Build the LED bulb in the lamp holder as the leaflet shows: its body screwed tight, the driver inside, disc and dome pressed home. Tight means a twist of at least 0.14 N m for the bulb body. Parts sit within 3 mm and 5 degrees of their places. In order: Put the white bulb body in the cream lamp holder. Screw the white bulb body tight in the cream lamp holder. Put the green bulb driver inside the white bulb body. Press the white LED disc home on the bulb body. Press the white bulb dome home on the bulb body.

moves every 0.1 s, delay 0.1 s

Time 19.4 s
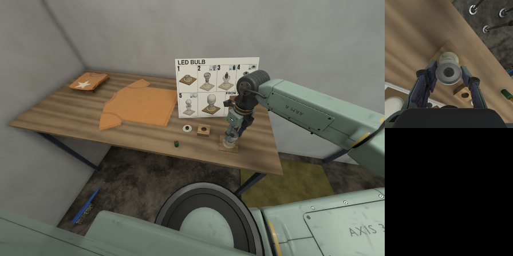C551 R543616335500600499407500463051e588548258

R499500503501557500500
R499499503501557500500e500501501
R499499503501555500500e500501501
R500499503501556500500e501503501
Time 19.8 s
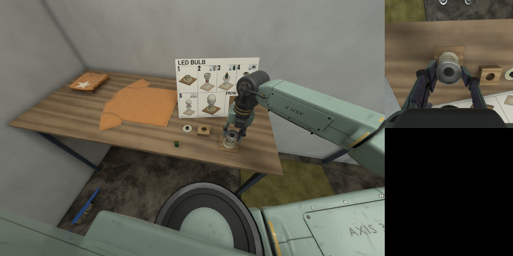C551 R543616335500600499409500542051e588549257

R500499503501556500500e501503501
R500499503501557500500
R500499503500556500500e500500501
R501498502500557499500e501502501
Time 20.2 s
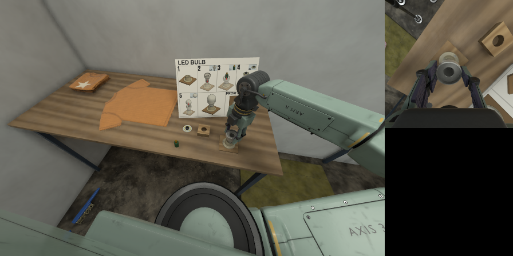C551 R543617335499600500466500594051e588548257

R501498502500557499500
R501498502500557499500e499496500
R501498501500557499500e499498501
R501498501500544500500
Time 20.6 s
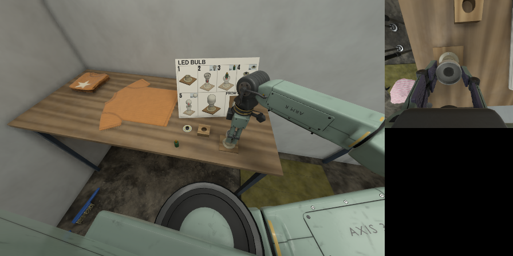C551 R543616336500600500544500590051e588548257

R501498501500523500500
hold
hold
R501498501500500500515
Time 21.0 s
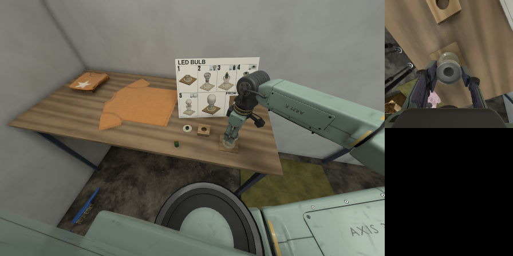C551 R543616336500600500562500579051e587547257

R501498501500500500511
hold
R500499500
R500500500500498500500
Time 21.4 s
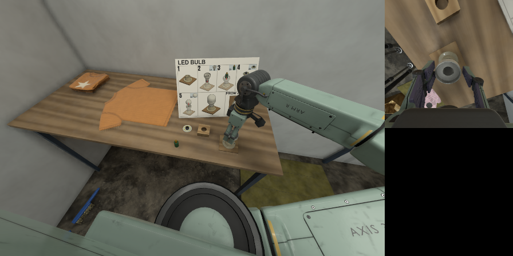C551 R543616336500600500562500579062e587547257

R500501500500492500500
R500502500500482500500
R499501500500466500500
R499500500500452500500
